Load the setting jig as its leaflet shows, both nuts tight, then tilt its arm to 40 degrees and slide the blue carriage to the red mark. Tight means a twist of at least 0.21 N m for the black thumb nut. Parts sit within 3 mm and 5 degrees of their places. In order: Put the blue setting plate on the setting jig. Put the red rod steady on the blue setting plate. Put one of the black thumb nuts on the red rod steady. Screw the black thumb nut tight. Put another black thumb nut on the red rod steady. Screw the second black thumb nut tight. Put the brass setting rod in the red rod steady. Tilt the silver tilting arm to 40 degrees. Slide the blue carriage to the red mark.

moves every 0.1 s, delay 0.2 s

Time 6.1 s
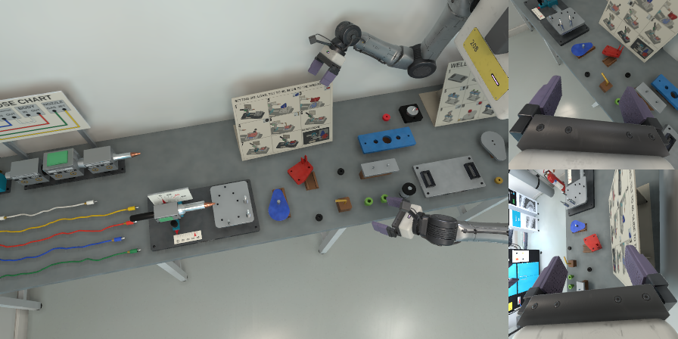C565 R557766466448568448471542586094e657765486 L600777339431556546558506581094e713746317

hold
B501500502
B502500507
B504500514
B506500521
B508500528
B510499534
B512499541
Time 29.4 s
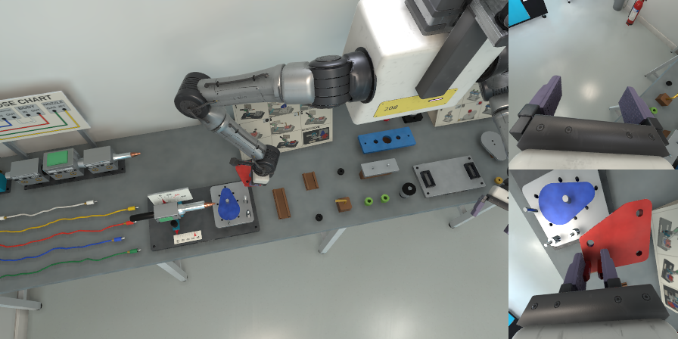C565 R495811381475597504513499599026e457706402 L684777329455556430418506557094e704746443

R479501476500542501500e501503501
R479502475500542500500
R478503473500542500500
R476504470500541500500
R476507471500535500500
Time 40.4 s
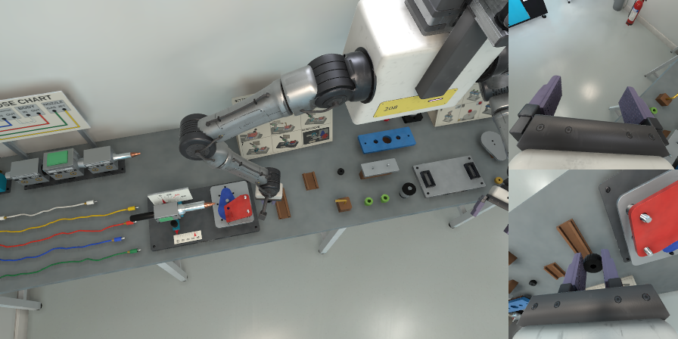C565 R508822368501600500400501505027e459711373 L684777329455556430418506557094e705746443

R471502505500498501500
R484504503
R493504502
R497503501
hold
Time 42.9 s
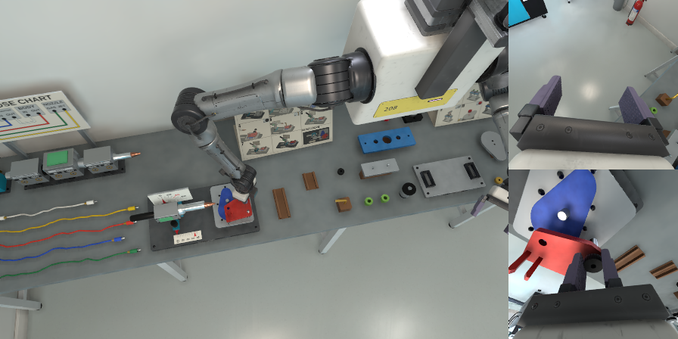C565 R489826372500600500554500584027e456707390 L684777329455556430418506557094e705747443

R501501500500562500500
R501501499500562500500
R501501499500561499500
R501501499500562499500
R501501499500562500500
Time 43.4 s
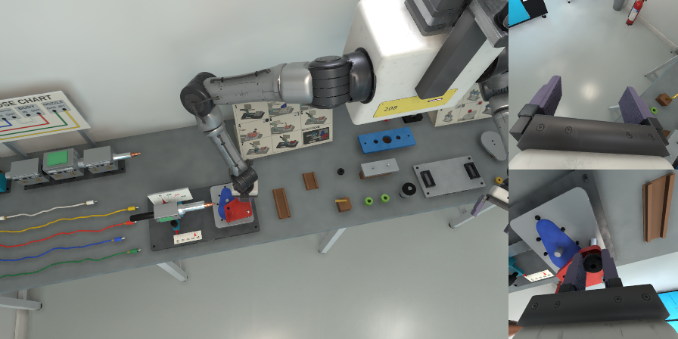C565 R489826372499600500599501489027e461712408 L684777329455556430418506557094e705747443

R501501499500561500500
R501501499500561500500
R501501499500561500500
R500501498500562500500
R500501498500561500500
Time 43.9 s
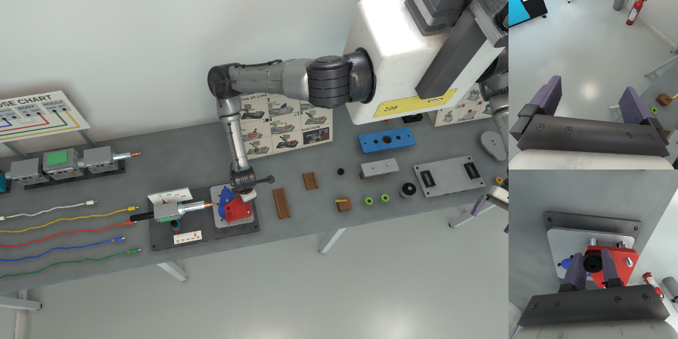C565 R489826372500600501535501406027e478724430 L684777329455556430418506557094e705747443

R500501498500561500500e551528513
R500501498500561500500
R500501499500561500500
R500501499500561500500e553527496
R500501499500562500500
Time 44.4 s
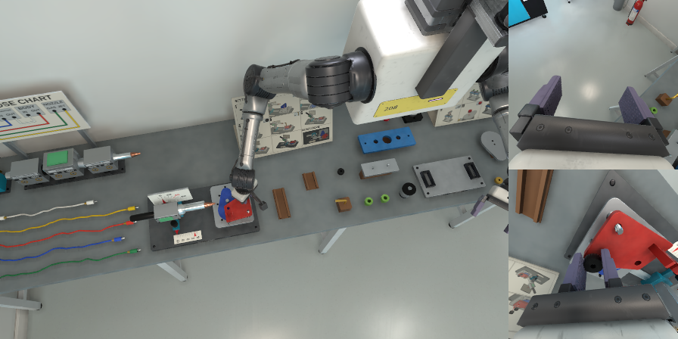C565 R489826372500600501432501426027e504738440 L684777329455556430418506557094e704746443

R500501499500560500500
R499501499500552500500e555526476
R500501499500541500500e554525469
R500501499500524500500
hold
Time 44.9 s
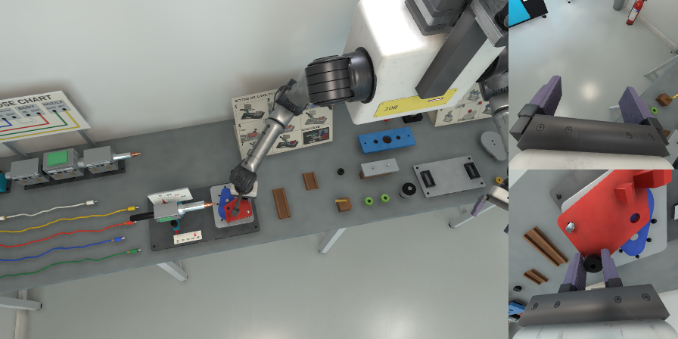C565 R489826372501600500403501526027e538754431 L684777329455556430418506557094e704746443

hold
hold
R500501499500499500510
hold
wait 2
R500500499
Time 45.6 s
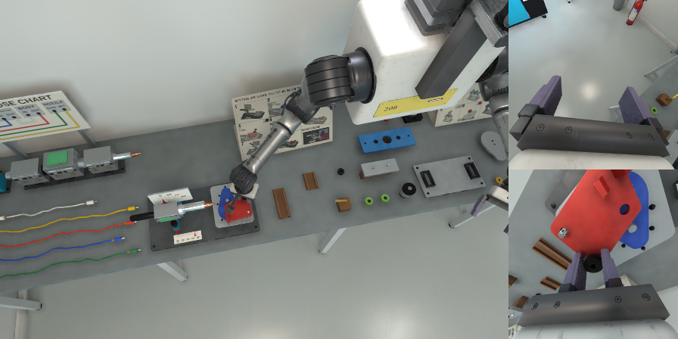C565 R489826372500600500406500533027e541755429 L684777329455556430418506557094e704746443

hold
R500500500500497500500
R500500500500485500500
R500500500500470500500
R500500500500456500500
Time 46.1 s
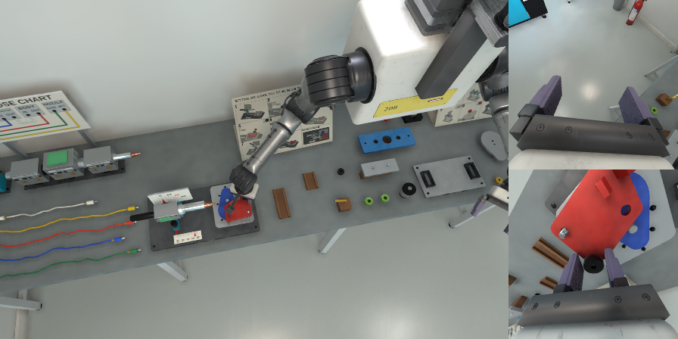C565 R489826372501600500405501532037e541755429 L684777329455556430418506557094e704746443

R500500500500446500500
R500500500500441500500e453479519
R500499500500440500500
R500499500500440500500
R500500500500440499500
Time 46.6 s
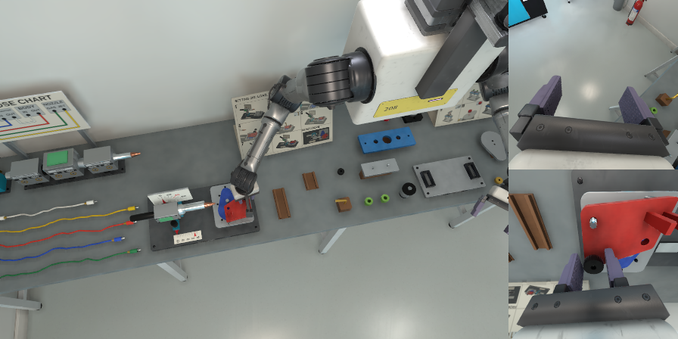C565 R489826372500600501411500454037e525748438 L684777329455556430418506557094e705746443

R500500501500440499500e446472500
R499499501500440499500
R500499500499440499500
R500500500499440499500e449471482
R500500500500440500500
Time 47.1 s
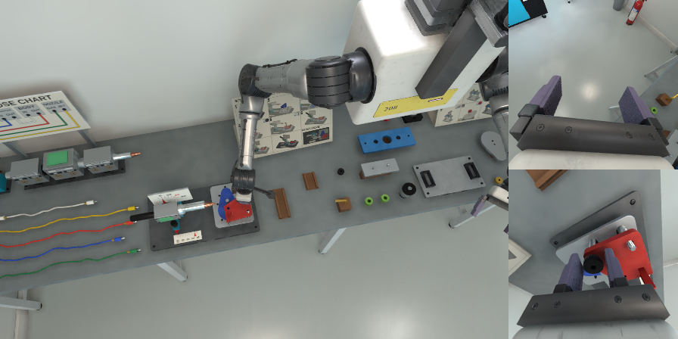C565 R489826372499600501510501401037e493732438 L684777329455556430418505557094e704746443

R499500500500440500500
R500500500500441500500
R499499500500441500500
R499499500500440500500
R499500500500440499500
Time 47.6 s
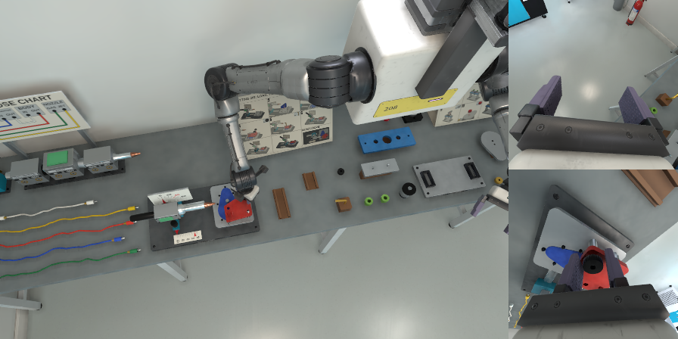C565 R489826372499600500593501462037e470719423 L684777329455556430418506557094e704746443

R500500500500440499500
R500499499500441500500
R500500499500441500500
R500500499500441500500
R499500499500440500500
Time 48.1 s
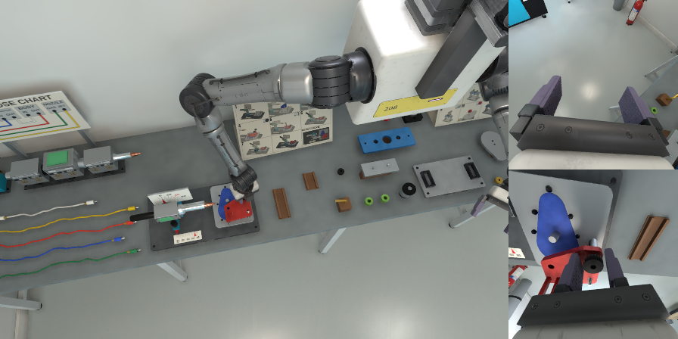C565 R489826372500600499583500556037e460711405 L684777329455556430418506557094e704746443

R499499500500440500500
R500500500500441500500
R501500500500440500500
R501500499500440500500
R500500499500440500500
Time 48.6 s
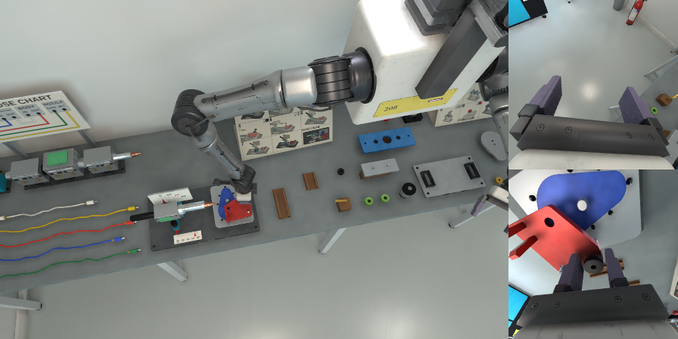C565 R489826372501600500479501598037e456706385 L684777329455556430418506557094e704746443

R500500500500441500500
R500500500500442500500
R501500500500449500500
R500500499500460500500
R500500500500477500500
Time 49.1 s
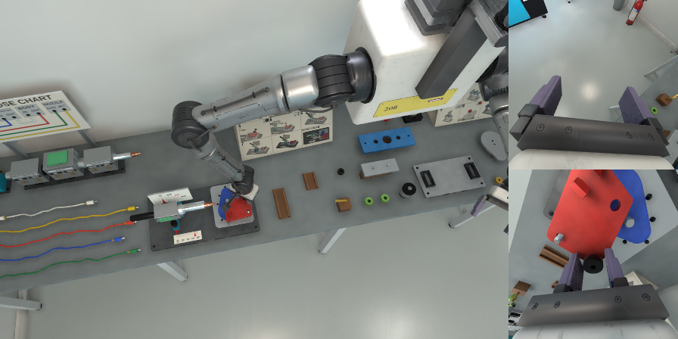C565 R489826372501600500408501538037e456705377 L684777329455556430418506557094e704746443

hold
hold
hold
R500500500500501500463
hold
R500500500500500500500
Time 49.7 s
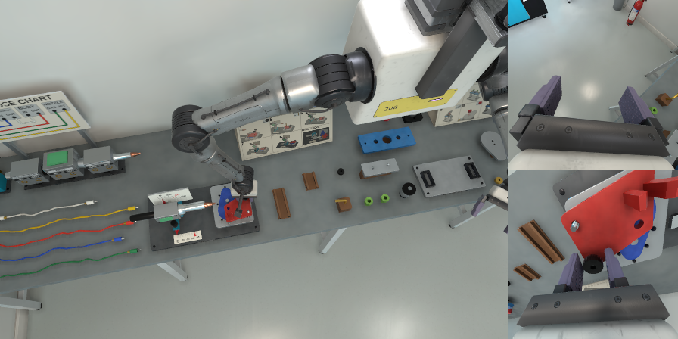C565 R489826372501600501400501501037e456705375 L684777329455556430418506557094e704746443

hold
hold
hold
R500500500500502500500
R500500500500515500500
